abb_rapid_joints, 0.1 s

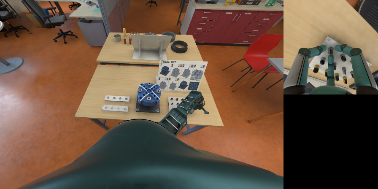R joints 52 41 43 -32 -57 -125, 385 -466 38, 0 1 -100, 9 100 1, 28, tips 0 -23 153, 19 11 152, -19 11 152. Torso joints 696. Camera 99 -7 816, 52 -5 -85, -9 -100 0
MoveAbsJ [51.8,40.5,43.0,-31.8,-56.9,-125.3], vmax, fine, tool0;
g_MoveTo 28.0;
Set_thumb [0.0,-22.6,152.9];
Set_index [19.2,11.1,152.4];
Set_middle [-19.1,11.0,152.4];
Set_torso [696.0];

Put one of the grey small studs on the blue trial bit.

MoveAbsJ [51.8,40.9,41.2,-32.3,-55.7,-124.4], vmax, fine, tool0;
g_MoveTo 28.4;
Set_thumb [0.0,-22.8,153.0];
Set_index [19.0,10.8,152.7];
Set_middle [-19.5,11.1,152.6];
